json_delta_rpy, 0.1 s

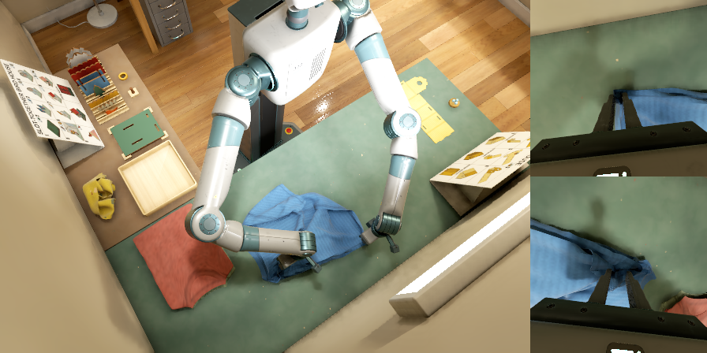R 535 -435 43, -3 -20 -98, -14 -97 21, 34. L 676 -118 14, 0 0 -100, -14 -99 0, 18. Base. Camera 606 -621 1452, -26 24 -94, 66 75 1

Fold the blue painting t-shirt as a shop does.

{"right": {"position": {"x": -0.9, "y": 0.0, "z": -0.1}, "grip": 0.18}, "left": {"position": {"x": 0.1, "y": -1.2, "z": -1.0}, "rotation": {"roll": 0.0, "pitch": -0.2, "yaw": 0.0}, "grip": 0.10}}
